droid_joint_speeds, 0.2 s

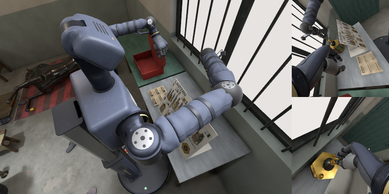R joints 91 5 -104 64 77 -110 148, 593 -92 1056, 0 0 -100, -2 -100 0, 1, tips 16 39 125, 24 55 125, 6 55 126, -10 43 56, -22 42 51. L joints 83 71 -81 97 125 -75 -68, 472 296 1127, 0 -7 -100, -1 100 -7, 7, tips 16 -31 125, 15 -62 126, 6 -44 75, -10 -40 66, -22 -39 60. Torso joints 814. Base. Camera 52 -373 1733, 21 57 -79, 85 -51 -14

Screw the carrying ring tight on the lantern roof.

[0.00, -0.01, -0.03, 0.00, -0.04, 0.02, -0.03, 0.96, 0.002, -0.014, 0.004, 0.004, 0.018, 0.002, 0.001, 0.019, 0.005, 0.000, 0.000, 0.000, 0.000, 0.000, 0.000, 0.00, -0.02, 0.00, -0.03, 0.00, 0.00, 0.00, 0.93, 0.000, 0.000, 0.000, 0.000, 0.000, 0.000, 0.000, 0.000, 0.000, 0.000, 0.000, 0.000, 0.000, 0.000, 0.000, 0.000, 0.000, 0.000, 0.00]
